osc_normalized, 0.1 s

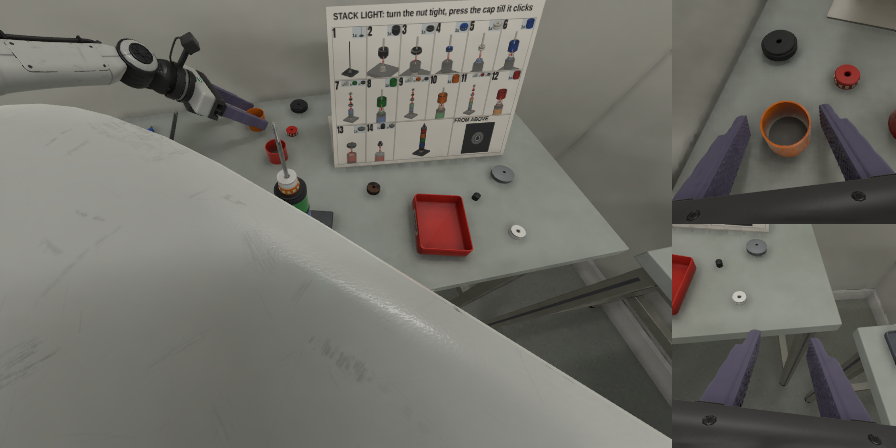R 450 -292 167, 60 38 -70, 53 -85 0, 50. L 480 548 31, 66 -25 -71, -35 -94 0, 75. Base. Head 35 60. Camera 125 38 473, 41 29 -87, 57 -82 0

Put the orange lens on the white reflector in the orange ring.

[0.000, 0.000, 0.000, 0.000, 0.000, 0.000, 0.21, 0.002, 0.000, -0.003, 0.000, 0.000, 0.000, -0.17, 0.000, 0.000, 0.000, 0.000, 0.000]
